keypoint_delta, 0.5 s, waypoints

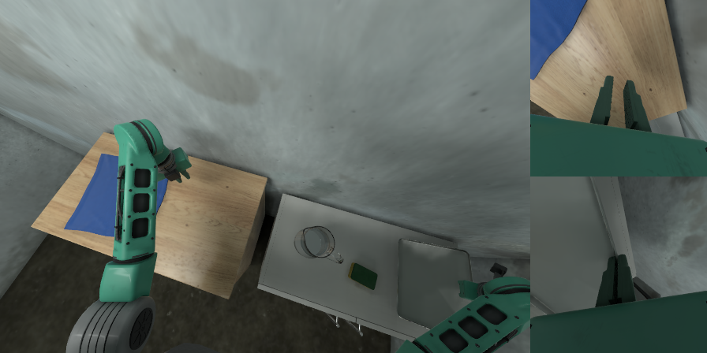R 683 686 -143, 46 88 -14, 84 -48 -26, 2. L -285 583 227, 0 100 0, 88 0 47, 18. Base. Head 17 68. Camera 838, 0 93 37, 100 0 0

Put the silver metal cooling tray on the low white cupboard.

R537580488458515514453526516 B500500500
